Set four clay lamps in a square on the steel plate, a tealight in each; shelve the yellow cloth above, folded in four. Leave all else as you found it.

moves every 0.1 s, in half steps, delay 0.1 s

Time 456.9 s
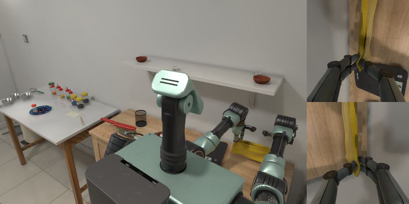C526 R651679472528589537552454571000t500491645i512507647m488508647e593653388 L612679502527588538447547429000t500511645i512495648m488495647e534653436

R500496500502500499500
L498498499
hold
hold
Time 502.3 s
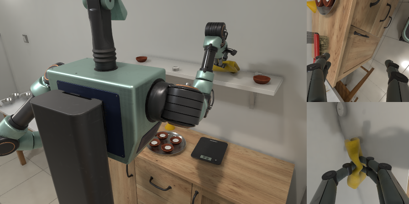C526 R585579521538573557444567451002t500489645i512509647m488508646e542601450 L427696502530581551475558423126t500575646i512426646m488426646e356620421

R488524476504500499500
R488522478
R487520480502500501500
R491518483502500501500
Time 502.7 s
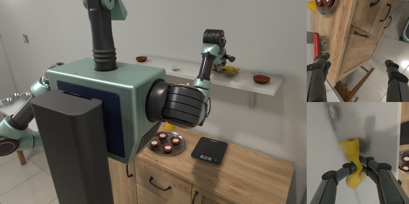C526 R583584517538571559444568453002t500489645i512509646m488508646e539609447 L427696502530581551475558423126t500575646i512426646m488426646e356620421

R494514486
R496512486
R497508489
R498504493
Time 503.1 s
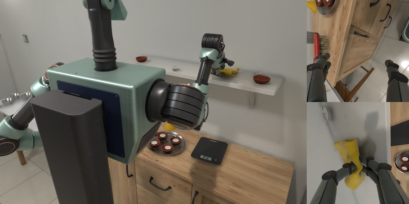C526 R581587514538571559444569453002t500489645i512509646m488508646e536613445 L427696502530581551475558423126t500575646i512426646m488426646e356620421

hold
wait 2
R501498496502500499500t500518491i500486494m500487494
R500498494504500499500t500509496i500494497m500495497
R500498494505500497500t500498500i500503500m500504500
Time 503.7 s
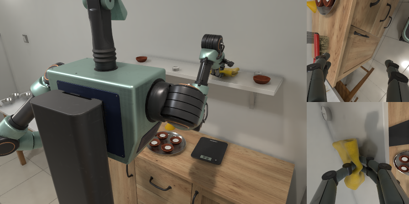C526 R581588514538571559444569454002t500489645i512509646m488508646e536614444 L427696502530581551475558423126t500575646i512426646m488426646e356620421

Rt500494500i500506500m500506500
R499498496i500506500m500506500
Rt500495500m500504500
Ri500503500
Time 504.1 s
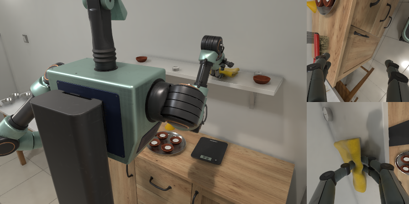C526 R581588514539569561445571455013t500484645i512514647m488514647e535615444 L427696502530581551475558423126t500575646i512426646m488426646e356620421

Rt500500501i500501500m500499500
Rt500501500i500498500
Rt500507498i500494498m500494498
Rt500480500i500494498
Rt500471503
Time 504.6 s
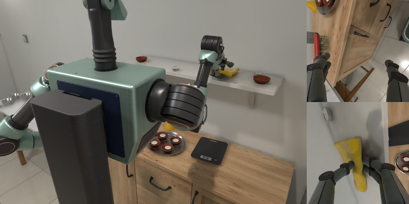C526 R581588514539569561445570455012t500485645i512514646m488514646e535615444 L427696502530581551475558423126t500575646i512426646m488426646e356620421

Rt500471503
Rt500473500
Rt500478498
Rt500481498
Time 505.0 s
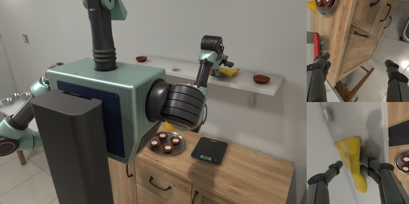C526 R581588514539569561445570455044t500450648i512511645m488511645e535615444 L427696502530581551475558423126t500575646i512426646m488426646e356620421

Rt500487498
hold
hold
Rt500498500
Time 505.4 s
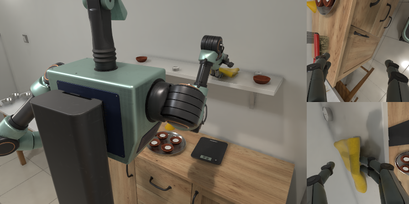C526 R581588514539569561445570455060t500434645i512511645m488511645e535615444 L427696502530581551475558423126t500575646i512426646m488426646e356620421

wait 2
R499498489504498499500
R495496480506496500500
R493496469508494500500
R492496462510492503500
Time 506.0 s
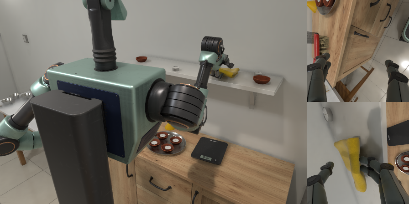C526 R581588512538568563446572456061t500433646i512511645m488511645e535617443 L427696502530581551475558423126t500575646i512426646m488426646e356620421

R494496457512490503500
R495494453513488504500
R496492455513486504500
R500490458513486506500
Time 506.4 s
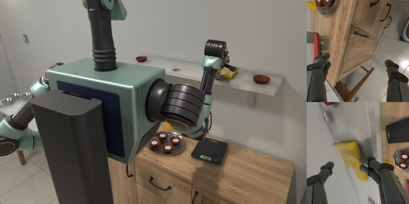C526 R579587505533563570448574458061t500433646i512511645m488511645e540622436 L427696502530581551475558423126t500575646i512426646m488426646e356620421

R501486461510488507500
R504488466508490509500
R504488472508490509500
R505490476506492508500
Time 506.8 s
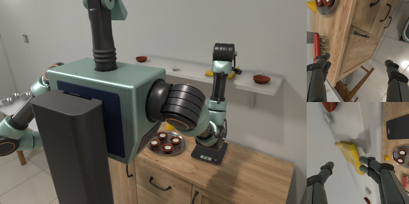C526 R579585497524559577448575459061t500433646i512511645m488511645e553625426 L427696502530581551475558423126t500575646i512426646m488426646e356620421

R504490478505494506500
R503492482505496506500
hold
hold
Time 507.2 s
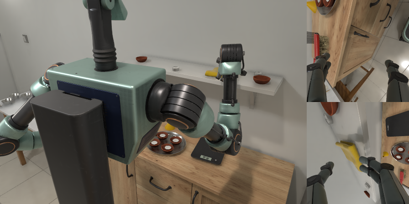C526 R580583494518557580446574460061t500433646i512511645m488511645e564624417 L427696502530581551475558423126t500575646i512426646m488426646e356620421

hold
hold
R499498498
hold
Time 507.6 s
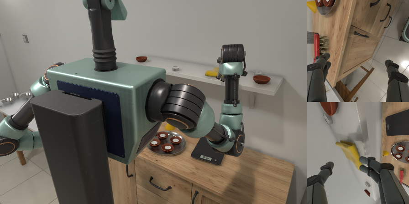C526 R580583493518556581446574460061t500433646i512511645m488511645e565624416 L427696502530581551475558423126t500575646i512426646m488426646e356620421

R497498497
hold
hold
hold
R502498486497498503500t500522500i500531502m500531502
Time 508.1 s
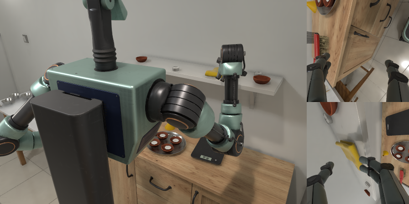C526 R579583493518556581446574460061t500433646i512511645m488511645e564624417 L427696502530581551475558423126t500575646i512426646m488426646e356620421

R506498473495498509500t500514500i500538502m500538502
R512500458494498513500t500502499i500540502m500541502
R515502448493496517500t500483499i500534499m500534499
R516504438487496521500t500479500i500531499m500531499
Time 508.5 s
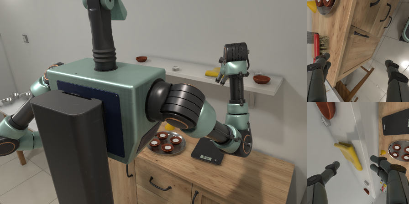C526 R580583489514559579443570458080t500446646i512543648m488543648e572621410 L427696502530581551475558423126t500575646i512426646m488426646e356620421

R513506433484498525500t500484500
R513508435484500525500t500492499
R511512441485502523500
R507514448484502520500t500501500
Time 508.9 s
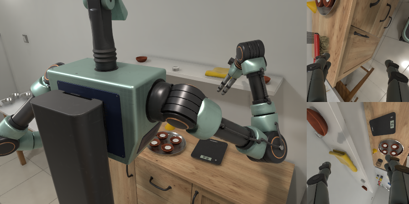C526 R583585477503568573433556451126t500424646i512574647m488574647e587610389 L427696502530581551475558423126t500575646i512426646m488426646e356620421

R505514456484502518500
R504512464487502515500
R505512470490504514500
R500510477491502510500
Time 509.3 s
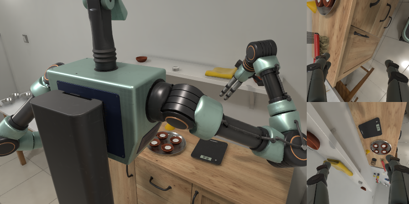C526 R585588467495575566426542447126t500425646i512574647m488574647e592601373 L427696502530581551475558423126t500575646i512426646m488426646e356620421

R499506483494502507500
R499502489
hold
hold
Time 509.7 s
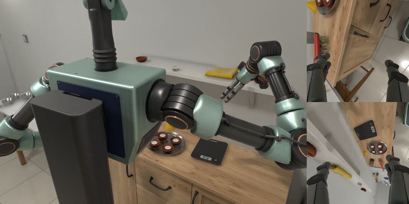C526 R585590464493578563423535447126t500425646i512574647m488574647e593597368 L427696502530581551475558423126t500575646i512426646m488426646e356620421

hold
hold
hold
hold
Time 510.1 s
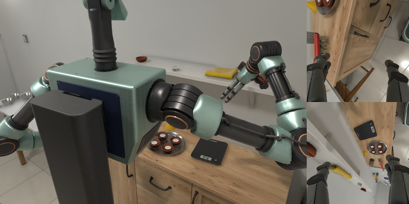C526 R585590464492578563423535447126t500425646i512574647m488574647e593597367 L427696502530581551475558423126t500575646i512426646m488426646e356620421

hold
hold
hold
hold
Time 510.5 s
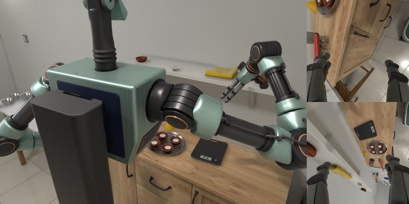C526 R585590464492578563423535447126t500425646i512574647m488574647e593597367 L427696502530581551475558423126t500575646i512426646m488426646e356620421

hold
hold
hold
hold
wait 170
done
